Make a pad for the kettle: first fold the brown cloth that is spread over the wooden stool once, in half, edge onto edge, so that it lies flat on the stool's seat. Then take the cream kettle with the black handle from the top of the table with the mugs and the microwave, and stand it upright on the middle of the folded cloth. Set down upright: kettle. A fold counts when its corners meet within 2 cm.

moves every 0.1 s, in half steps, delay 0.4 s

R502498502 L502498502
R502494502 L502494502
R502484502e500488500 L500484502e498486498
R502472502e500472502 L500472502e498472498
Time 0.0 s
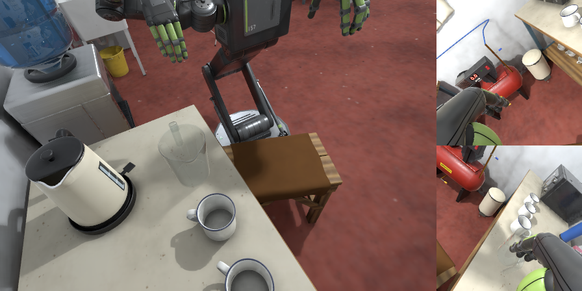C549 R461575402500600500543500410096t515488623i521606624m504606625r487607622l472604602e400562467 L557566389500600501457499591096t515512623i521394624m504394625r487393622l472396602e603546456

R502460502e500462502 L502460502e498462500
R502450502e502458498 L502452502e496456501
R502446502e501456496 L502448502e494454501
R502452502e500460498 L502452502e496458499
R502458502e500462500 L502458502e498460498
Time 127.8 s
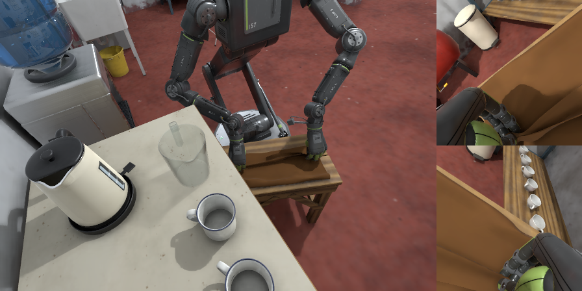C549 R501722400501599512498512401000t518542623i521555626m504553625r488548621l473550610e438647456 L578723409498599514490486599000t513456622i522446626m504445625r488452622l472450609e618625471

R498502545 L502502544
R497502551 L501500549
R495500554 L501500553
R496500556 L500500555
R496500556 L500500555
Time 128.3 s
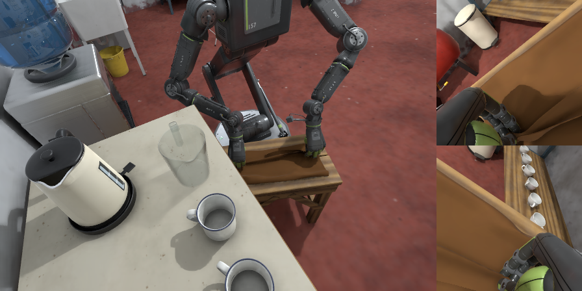C549 R501722405501599512498512401000t518542623i521555626m504553625r488548621l473549610e437647459 L578723414499599514490486599000t513456622i522446626m504445625r488452622l472450609e621626474

R496498556 L500498555
R498498555 L500498555
R497500553 L499500553
R496500547 L499500549
R498498543 L500500543
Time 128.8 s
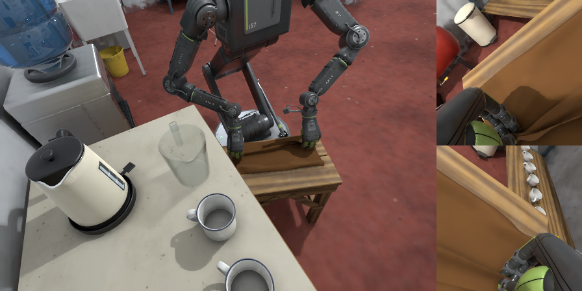C549 R500722419500599512498512401000t518542623i521555626m504553625r488548621l473549610e434646467 L577723428499599514490486599000t513456622i522446626m504445625r488452622l472450609e626627483

R498498537 L500502536
R499500529 L499500529
R500502520 L500500522
R500500512 L501502514
R499500508
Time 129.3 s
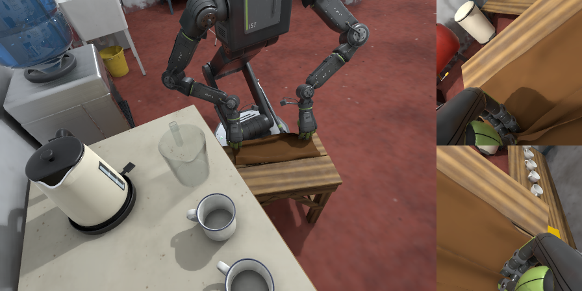C549 R499722433500599512498512401000t518542623i521555626m504553625r488548621l473549610e431645476 L577723442499599514490486599000t513456622i522446626m504445625r488452622l472450609e630629492

hold
hold
hold
hold
hold
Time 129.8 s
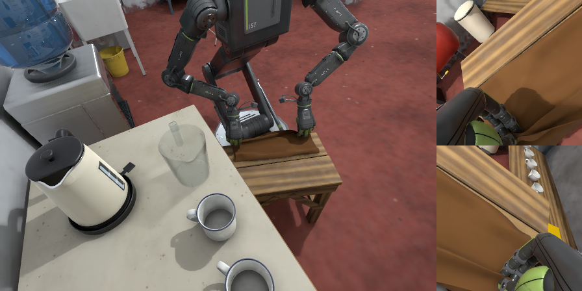C549 R499722437500599512498512401000t518542623i521555626m504553625r488548621l473549610e431644479 L576723446498599514490486599000t513456622i522446626m504445625r488452622l472450609e631630495

hold
Rt501527486i499483492m500495496r499504501l499504500 L500500502t505476487i497516492m501507496r499496501l499496501
Rt498503498i500500498m500509500r499515502l498513501 Lt503499498i498499498m500493499r499485501l498486502
R498500502t497479501i500517499m500519500r499524501l499522501 L501500504t502521502i500481500m500481500r499474502l499478501
R499500504t497473502i499520500m501523501r500524499l500523500 L501500504t503528503i501483500m500484500r500474500l501478499
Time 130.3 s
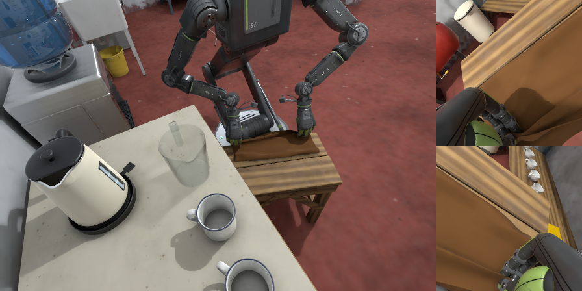C549 R499722437500599512498512401000t518542623i521555626m504553625r488548621l473549610e431644479 L576723446499599514490486599000t513456622i522446626m504445625r488452622l472450609e631630495

R501500506t498472502i499520500r501516498 L499498504t502529503i501480500m500484501r501485499
R501500506t499488500i500509500m500508500l502509499 L499500504t500514501i500484500m500490501r501494498l502492499
R501502506i500502500m500502500 L499502506t500503500i500487499m501492500l501495499
R501502506t500501500i500499500 L499502506i500490500
R501502506 L499502506
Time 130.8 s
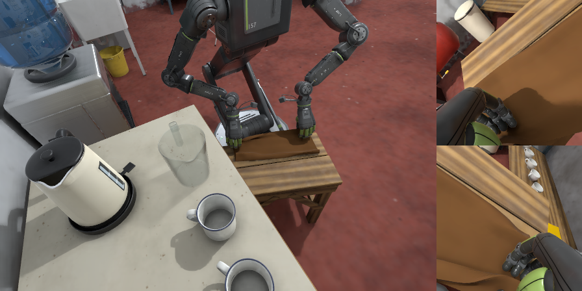C549 R499722438500599512498512401035t515523624i521573626m504573625r487573622l471573610e431644479 L576723447499599514490486599031t515477624i521432625m504429625r487426623l471427610e632630496

R501500506 L497500507i500496501m500498501
R499500506i500499500 L497502507
R499502506 L497502507i500499501m500501501
R499502506i500498500 L497502507i500501500m500502500
R499502506 L497504509i500502500m500504500
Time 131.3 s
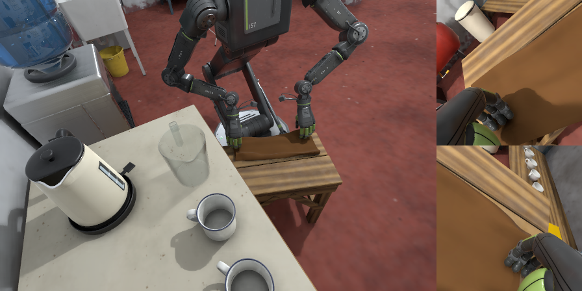C549 R499722439500599512498512401046t515516624i521578625m504577625r488577621l473579610e431644481 L576723449499599513490487599050t515484624i521419625m505420625r487423621l473421609e632630497

R501500506 L497502509i500503500m499504500
R501500508m499500500 L497502509i500503500m499504500
R501502506 L499502506i500504500m500503500
L499502504m500503500
Ri501499500 Li500503500
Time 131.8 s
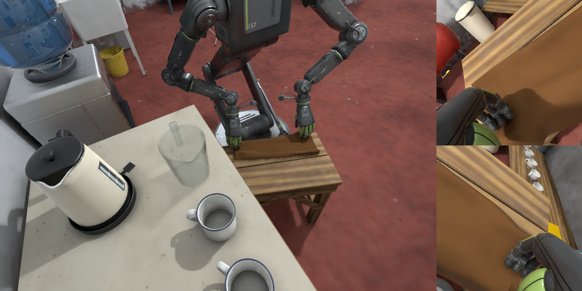C549 R498723441500599512498512401045t515517624i521577625m504577625r488577621l473579610e430644482 L576723450499599513490487599049t515484624i521419625m504420625r487423621l473420609e632630498

L498502502
Rm500501501
Li500501501
hold
R500502502m501501501 Lm500499500
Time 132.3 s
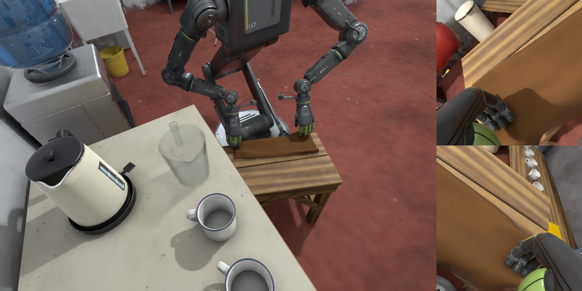C549 R498723442500599512498512401045t515517624i521576625m503577625r488577621l473579610e430644482 L576723451499599513490487599045t515484624i521423625m504424625r487423621l473420609e633630499

Ri500500499
R500502500i499500500
Rm500501500 Li500500499
hold
Li500499500
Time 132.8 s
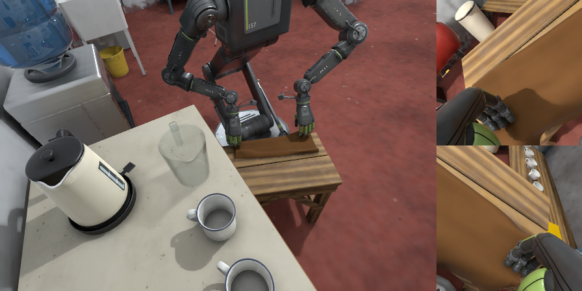C549 R498723442500599512498512401045t515517624i522576625m504577626r488577621l473579610e430644482 L576723451499599513490487599044t515484624i521424626m504424625r487423621l473420609e633630499

Li500499500m500499500
hold
Ri501500500
hold
hold
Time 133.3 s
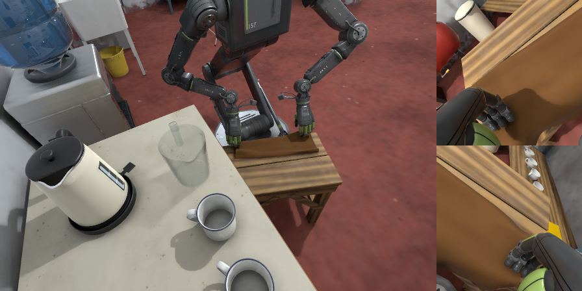C549 R498723442500599512498512401045t515517624i521577625m504577625r488577621l473579610e430644483 L576723451499599513490487599045t515484624i521424625m504424625r487423621l473420609e633630499

Lm501499500
hold
Ri500501500
hold
hold
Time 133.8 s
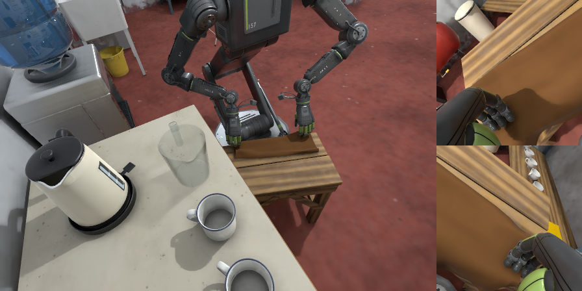C549 R498723442500599512498512401045t515517624i521576625m504577625r488577621l473579610e430644483 L576723451499599513490487599045t515484624i521423625m504423625r487423621l473420609e633630499

Lm500500501
Li500499501
Lm499500501
hold
hold
Rm499501501 Lm500499500
Ri499500501
Li501499500
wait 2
Ri500501500m500502500 Lm500499500
Ri500501499m501502500
Li500498500
Ri501501499
hold
Li500498500
hold
Ri500500501
Rm500501501 Li500499500
R501502496502500500500 L497502496
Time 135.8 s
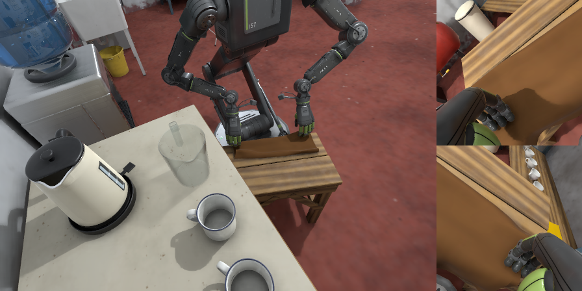C549 R498723442500599512498512401046t515517624i521577625m504577625r488577621l473579610e430644483 L576723451499599513490487599046t515484624i521423625m504423625r487423621l473420609e633630499

R501502492 L499504492
R501504484 L499504486
R502504477502500500500i500501500 L501504482m500499500
R503504471 L502504475i500497500
R502506463i500503500 L503504469502500500500i500495500
R501506459m499504501 L502506465i500493501m500497501
R500506457i500505501m499505501 L502506463i500493501m500496501
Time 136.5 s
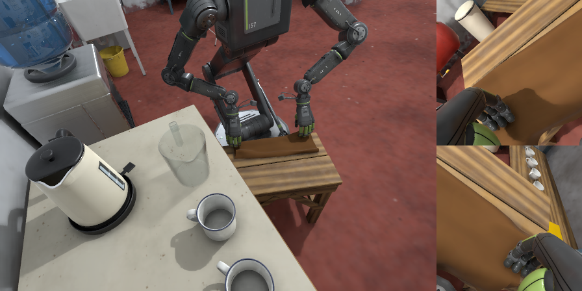C549 R498723441500599512498512401044t515517624i521576625m504576625r488577621l473579610e431644482 L576723450499599513490487599044t515484624i521425625m504424625r487423621l473420609e632630498

R500506457m499506501 L502506463i500492502
R500508457i500506501m500507501 L502508463i501491502m500495502
R500508455i500506501 L504508465i501490502
R500508455i500507501 L504508465i501489501
R500508455i500508501m500506502 L503508463i500489501
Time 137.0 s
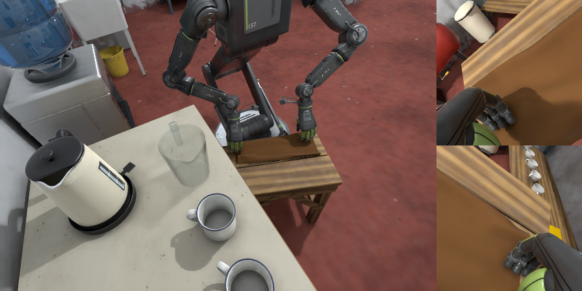C549 R499723432501599512498512401043t515517625i521574625m504574625r488578621l473579610e432645477 L577723442499599514490486599042t515484624i521427624m504425624r487423621l473420609e631630494

R500508457 L503508463i500488501m499495502
R501508459i501508501 L502508465m499495501
R501508459i501508500m501506502 L502508467
R499508462i501508500 L503508469i501490500m500496501
R500508465 L503508471
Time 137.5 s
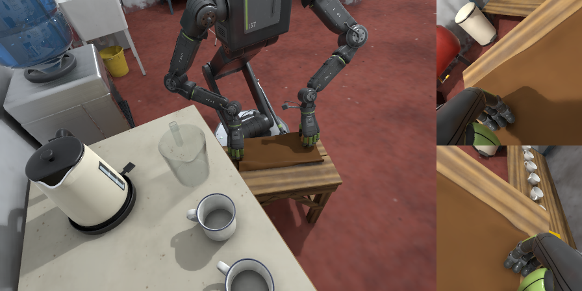C549 R500723421501599512498512401044t515516625i521574625m504576625r488578621l473579610e434647470 L577723433499599513490487599044t515484624i521425625m504424625r487423621l473420609e628630489

R501508471 L502508477
R500508480 L499506484
hold
R497506496 L499506496m500498501
Rm499505502 Li500495501
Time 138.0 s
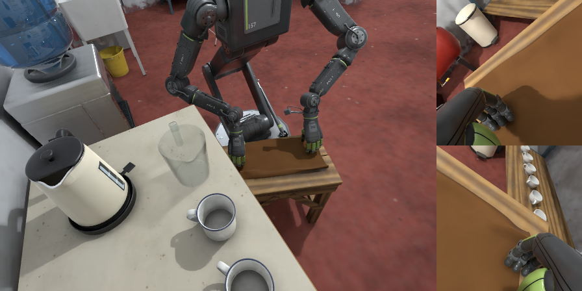C549 R501723411500599512498512401046t515516625i521578625m504577625r488578621l473579610e437648465 L578723424499599513490487599047t515484624i521422625m504422625r487423621l473420609e625629484

Ri500503501
Li500496500m500499500
R498508498i500502500 Lm500499500
R500498500500500500500i500502500 Li500496500
R499486506502500502500i500502500 Li500497500
R497478517i500499500m500503500 Li500497501m500499501
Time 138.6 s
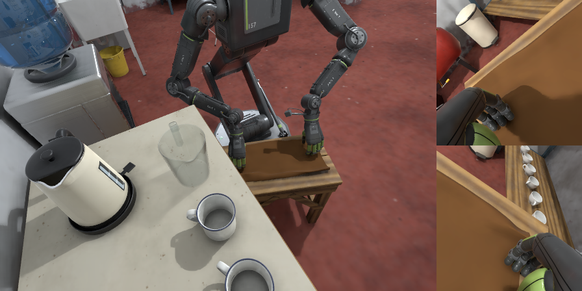C549 R501722408501599512498512401047t515517624i521579626m504577626r488578621l473579610e438648463 L578723422499599513490487599047t515484624i521421626m504422626r487423621l473420609e625629482

R496480543i500497500m500498499
R494490570i500496500m500496499 Li501497501
R494496578m500496499 Li501497500m500499500
R494498578e479488542
R495498574 Li500498500
R495498562
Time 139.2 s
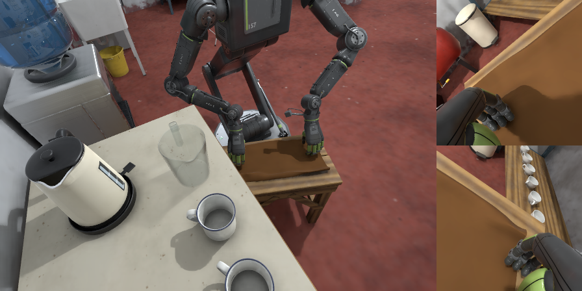C549 R500719414500599513498513401049t515517624i521579626m504581626r488578621l473579610e435647466 L578723421499599513490487599046t515484624i521422626m504423626r487423621l473420609e625629482

R499500549
R500500533 Li500499501
R499500516
hold
Li500499500
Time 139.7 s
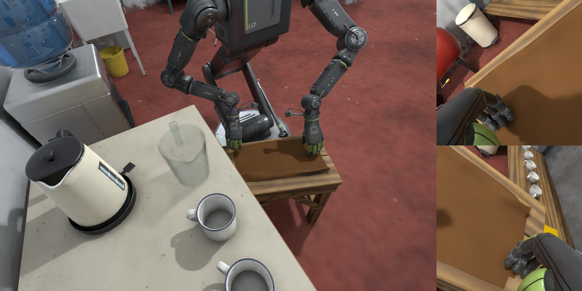C549 R498718434500599513498513401046t515517624i521577626m504577625r488578621l473579610e430644478 L578723421499599513490487599046t515484624i521422625m504423625r487423621l473420609e625629482

R502498500 Li500499500m500501500
R502500500
R504510499
R508520499
R508520499 Li500499500
R506514499 Li501500500
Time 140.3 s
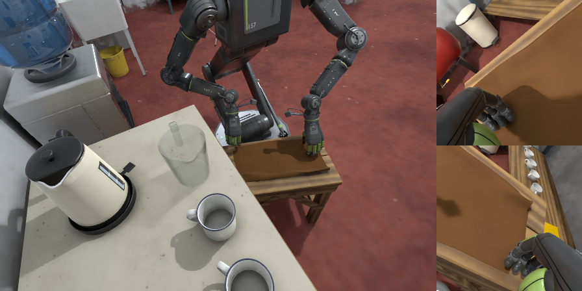C549 R498718439500599513498513401046t515517624i521577626m504577625r488578621l473579610e430643481 L578723421499599513490487599046t515484624i521422626m504423625r487423621l473420609e625629482

R502508500
R500504500
Li499500500
Ri500501500
Ri500502500
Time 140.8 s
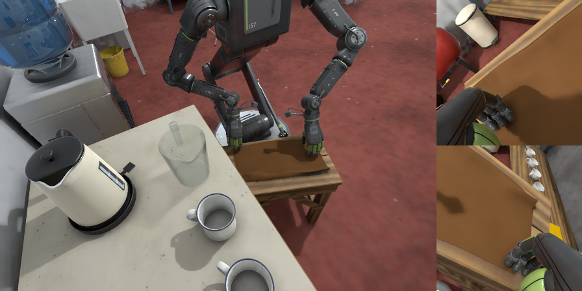C549 R499723438500599513498513401046t515517624i521577626m504577625r488578621l473579610e432645482 L578723421499599513490487599046t515484624i521423625m504423625r487423621l473420609e625629482

hold
Lm500499500
Rm501500500 Li500501500
hold
R496504501i501502500
R492504499i501503500
R487504498
R486502499i500503500
R486504499m499501500
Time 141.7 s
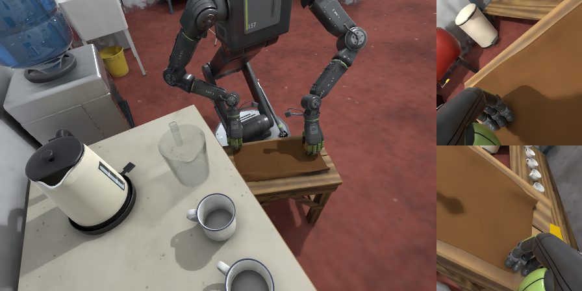C549 R500723438500599512498512401045t515517625i521576625m504577625r488578621l473579610e432645482 L578723421499599513490487599046t515484624i521423625m504423625r487423621l473420609e624629482

R485504497i499502500
R487504496
R491504497
R494502499502500502500i499502501 Li501501501m501499500
hold
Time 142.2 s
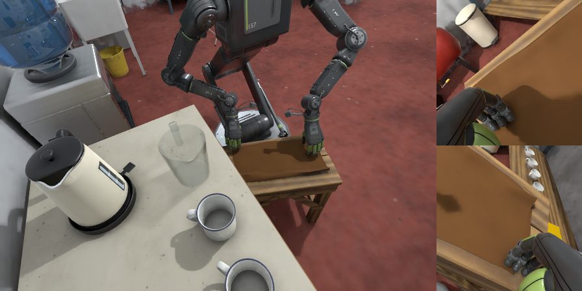C549 R497723438500599512498512401045t515517625i522577625m505577625r488578621l473579610e430644481 L578723421499599513490487599045t515484624i521423625m504423625r487423621l473420609e624629482

R496504501i499502501
Li500501500
Rm500500501 Lm499501500
R496498501 L498502502
R496482499 L498486500504500501500
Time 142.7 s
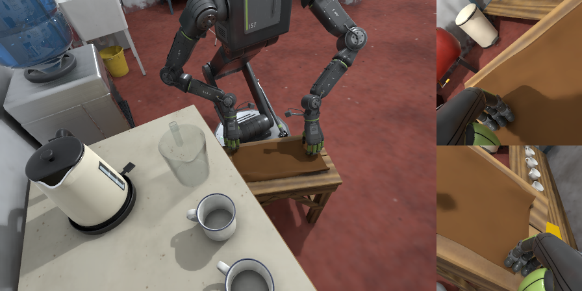C549 R496723437500599513499513401046t515517625i521577625m504577625r488578621l473579610e429643481 L578723421499599513490487599045t515484624i521423626m505423625r487423621l473420609e625629482

R500470488500502502500i500502500 L499472494
R507472462i501499500 L497470484i500499500
R513482437 L494482479
R513492425500500500500 L491492475
R513498425e519512450 L493498473
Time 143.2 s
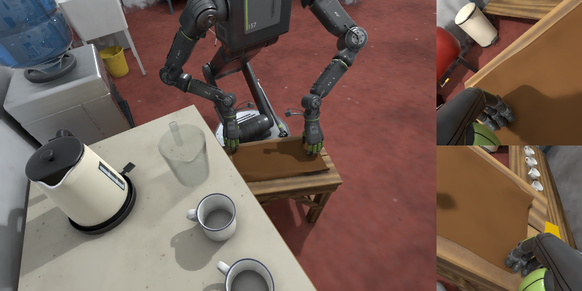C549 R495721437500599513498513401046t515517625i520578626m504577626r488578621l473579610e428643481 L578722422499599514490486598045t515484624i521424626m504423625r487423621l473420609e625628482

R515498426e521512447 L491500475
R513498427 L494498477
R512498433 L494498479
R512498441 L494498481
R508498456 L495498485
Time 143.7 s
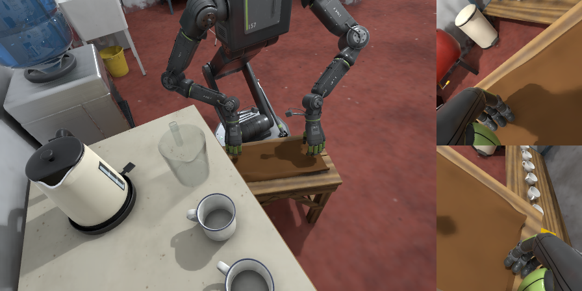C549 R498717421500599513498513401046t515517625i521578626m504577626r488578621l473579610e432645471 L577718416498599515490485598045t515484624i521423626m504423625r487423621l473420609e624626478

R505498471 L498498490
R504498487
R502498498
hold
hold
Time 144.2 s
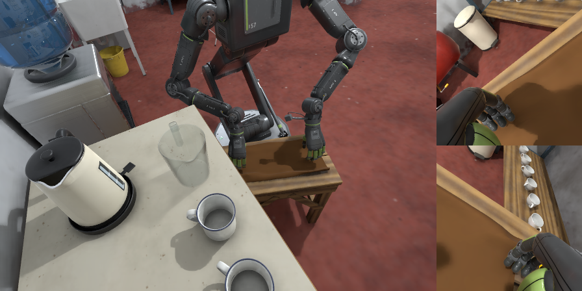C549 R501717404500599513497513401046t515517625i521578626m504577626r488578621l473579610e438648461 L575718410499599515490485598045t515484624i521423626m504423625r487423621l473420609e620626474

R503498481498502500500 L507500481
R503500461 L513500461e486488476
R504500453498504500500 L514498455
R502500457498504500500 L511500457
R503502461496504501500 L509502460
R503508463 L508506464
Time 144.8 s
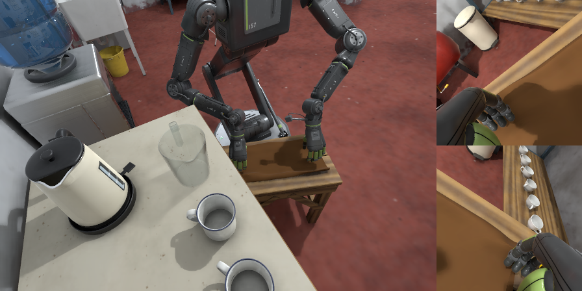C549 R502717400500599512497512401046t515517625i521577626m504577626r488578621l473579610e439648459 L576718408499599515490485598045t515484624i521423626m504423625r487423621l473420609e619626473

R503512469498504498500 L507512472
R502514475496504499500e514500485 L506516479
R501514482496504501500 L508516486
R499514486 L507514493
R499510492498504500500 L506510497
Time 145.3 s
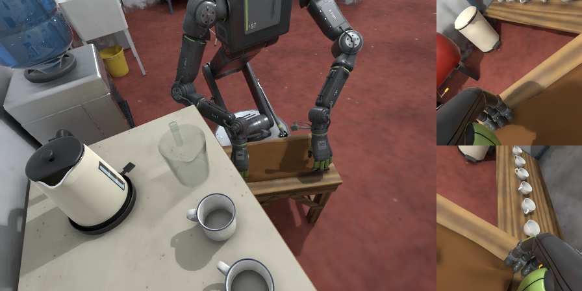C549 R503719388500599511494511401046t515517625i521577626m504577626r488578621l473579610e445650453 L579719396498599515490485598045t515484624i521423626m504423625r487423621l473420609e612625467

R499506496496504501500 L504506499
Rm500500499 L504506501
Ri500501500 Li499496500
L505506503502500500500m500499500
Li499495500
